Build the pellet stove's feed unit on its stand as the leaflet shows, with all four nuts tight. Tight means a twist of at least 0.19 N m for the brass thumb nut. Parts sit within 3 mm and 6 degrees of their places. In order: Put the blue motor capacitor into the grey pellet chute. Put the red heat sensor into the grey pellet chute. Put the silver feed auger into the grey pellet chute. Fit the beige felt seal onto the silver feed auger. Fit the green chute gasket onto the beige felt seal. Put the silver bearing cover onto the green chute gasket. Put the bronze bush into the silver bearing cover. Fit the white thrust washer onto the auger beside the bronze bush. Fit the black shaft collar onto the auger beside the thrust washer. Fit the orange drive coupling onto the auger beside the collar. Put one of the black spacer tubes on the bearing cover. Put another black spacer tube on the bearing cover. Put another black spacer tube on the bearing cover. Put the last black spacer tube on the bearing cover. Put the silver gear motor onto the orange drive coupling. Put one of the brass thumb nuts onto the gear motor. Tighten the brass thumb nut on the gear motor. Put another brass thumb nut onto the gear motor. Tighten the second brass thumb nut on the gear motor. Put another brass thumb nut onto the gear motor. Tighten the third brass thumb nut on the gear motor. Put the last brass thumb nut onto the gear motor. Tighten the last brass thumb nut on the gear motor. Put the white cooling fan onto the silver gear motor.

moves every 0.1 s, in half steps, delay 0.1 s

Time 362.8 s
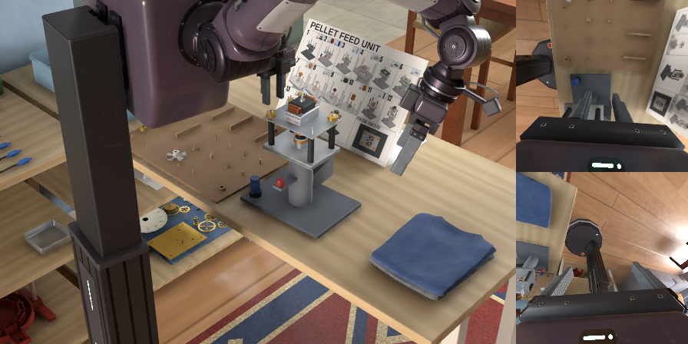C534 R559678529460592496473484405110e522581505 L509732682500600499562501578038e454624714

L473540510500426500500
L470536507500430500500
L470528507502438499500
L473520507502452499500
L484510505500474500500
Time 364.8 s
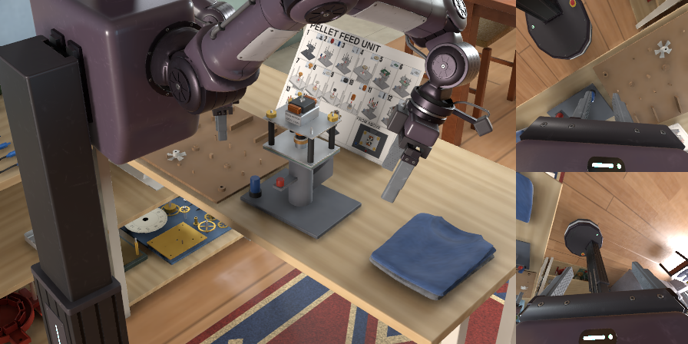C534 R551678511461592493483485403110e518581485 L478742661501600500484500599038e421633688

hold
hold
hold
hold
hold
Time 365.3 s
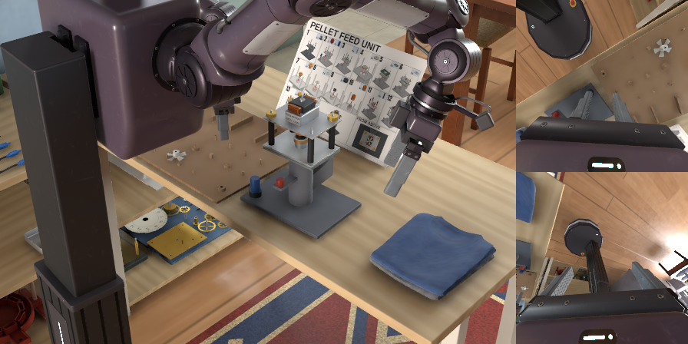C534 R552678513461592492483484403110e518581485 L479742663501600500484501599038e421633688

hold
hold
hold
L484496522500482500500
L470490547500464500500
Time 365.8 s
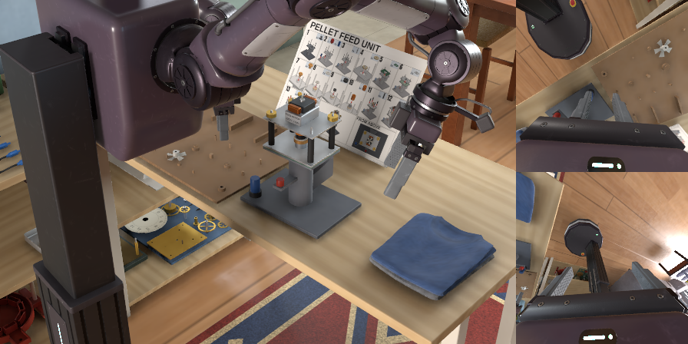C534 R552678513461592492483484403110e518581485 L479743663500600499483501598038e420633688

L461486571500448500500
L455484588500438500500
L454484596500432500500
L454486599500430500500
L450490597500430500500e451496494
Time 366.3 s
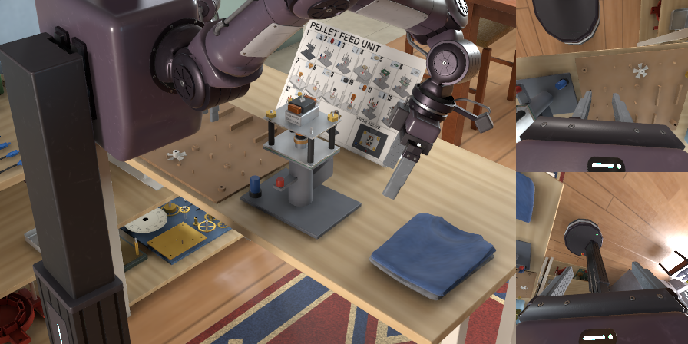C534 R552678513461592492483484403110e518581485 L468739685501600500433501575038e402632688

L444492596501430502500e459496495
L442494593503430500500e467500492
L438500591500430500500
L435506590500430500500
L431512586501430502500
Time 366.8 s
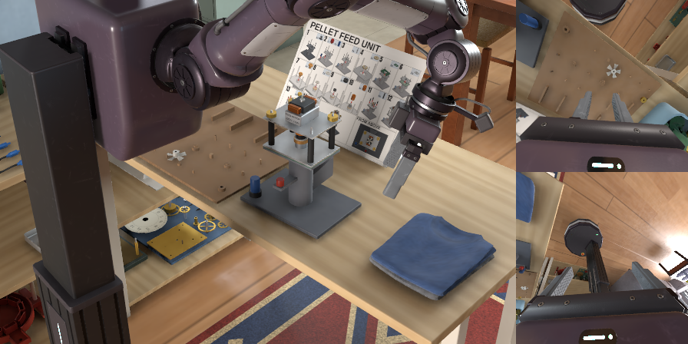C534 R552678513461592492483484403110e518581485 L453738712501600500401501516038e392633686

L431518581501428502500
L427524576500428500500
L422532570503430500500
L422540563503432500500
L425546553500432500500
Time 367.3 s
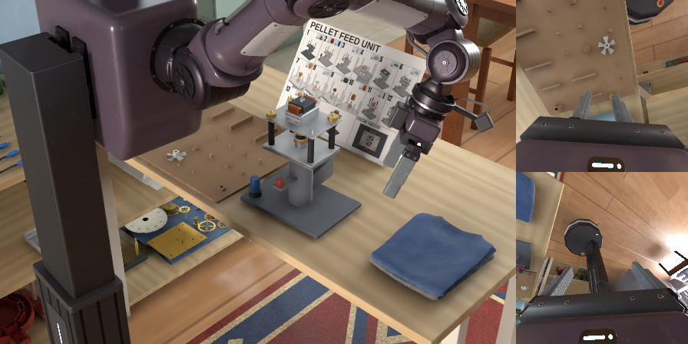C534 R552678513461592492483484403110e518581485 L432745733500600500413500450038e390637685

L429548545500436500500
L445544536501448502500
L462536523503462500500
L482520509503480500500
L493504500
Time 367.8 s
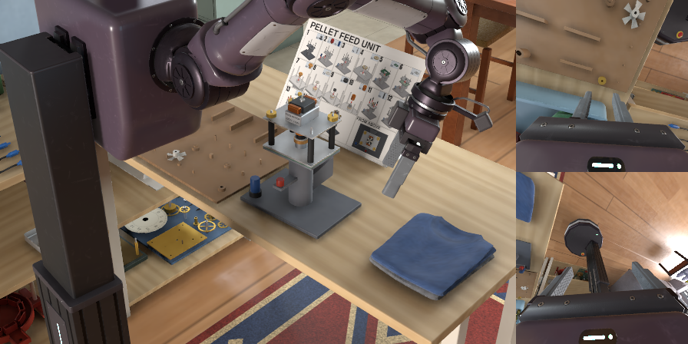C534 R552677513461592492483484403110e518581485 L417757744499600500447500415038e394644686

L500496497500500500500
hold
hold
L499498498
hold
R498504497 L499502498
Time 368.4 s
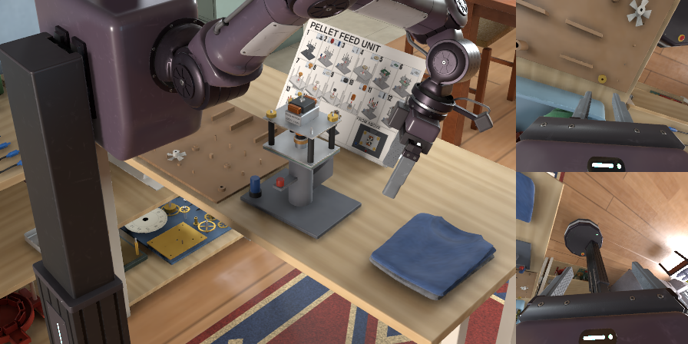C534 R552677513461592492483484403110e518581485 L417757744499600500448500415038e395644686

R498518497e504518502 L498516497e507512502
R499534496e504536505 L499532496e507530502
R500544497e505546504 L502544499e506544501
R500548497e507546502 L499548498e507550500
R499548498e506544501 L499544498e506546501
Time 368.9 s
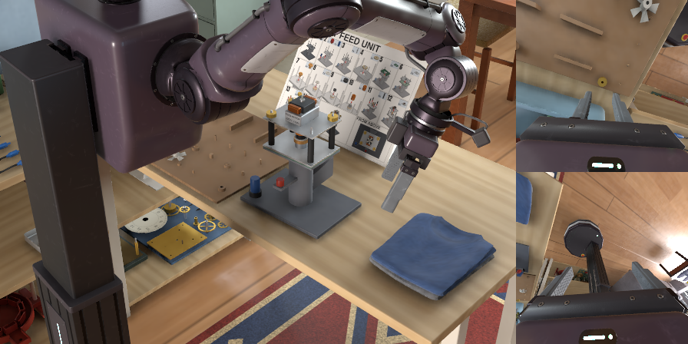C534 R552687513461592492483484403110e519590485 L417767744499600500448500415038e396653686

R498538497e502540503 L500534497e501540502
R498520497e499528506 L500520497e497528500
hold
hold
hold
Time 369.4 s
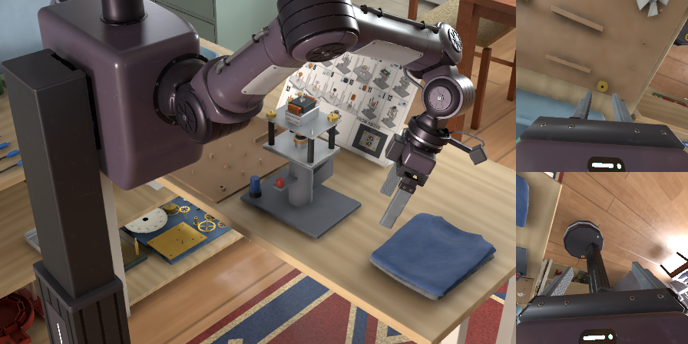C534 R551692513461592492483484403110e518596485 L417772744499600500448500415038e395659686

L500498497
hold
L502508496
L507526492
L508538491
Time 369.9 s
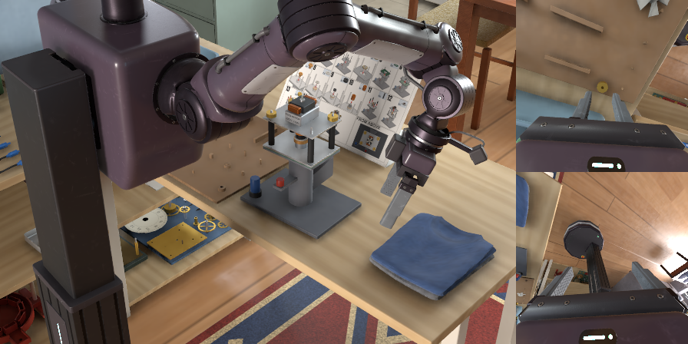C534 R552692513461592492483484403110e518596485 L418775743499600500448499415038e397660686

L505540496
L500534497
L500524497
L499514498
hold
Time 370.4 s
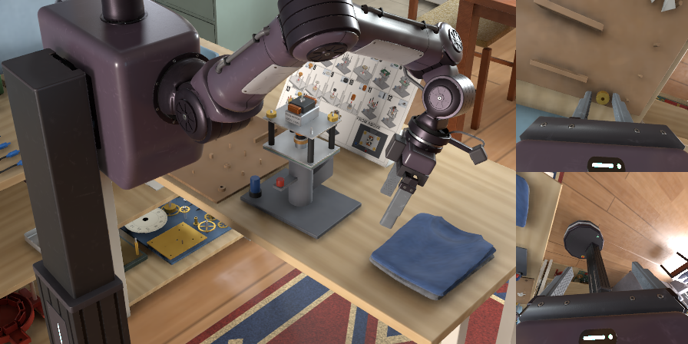C534 R552692513461592492483484403110e518596485 L419784743499600500448499415038e402666686

hold
L499498498502500499472
hold
hold
hold
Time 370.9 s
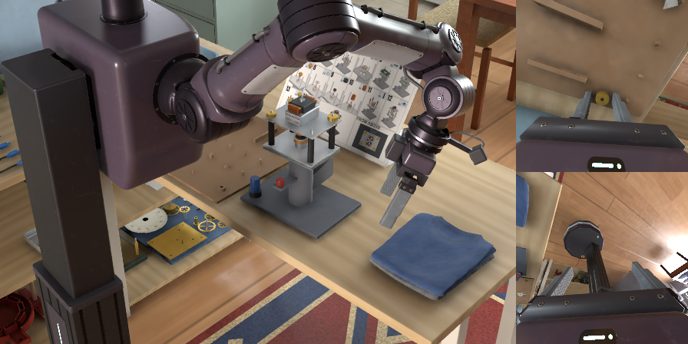C534 R552692513461592492483484403110e518596485 L419784743500600500448500415031e401666686

hold
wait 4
L500498497
L502496496
hold
hold
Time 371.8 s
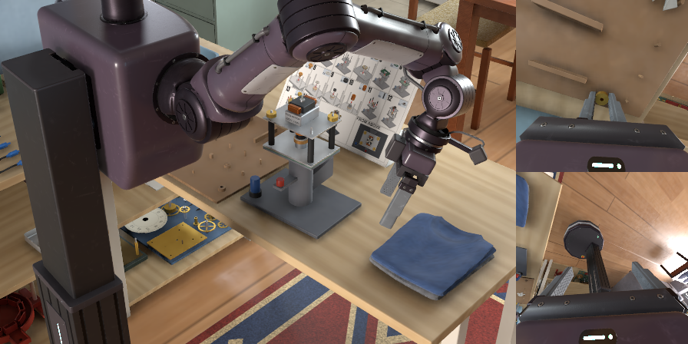C534 R552692513461592492483484403110e518596485 L419784743500600500448500415023e401666686

hold
R498496497 L500494497
R498482497e504482505 L500480497e507484500
R498466497e505464504 L499462498e508466501
R500454497e505456504 L498452497e506456501
R499452496e504456505 L499448496e501456502
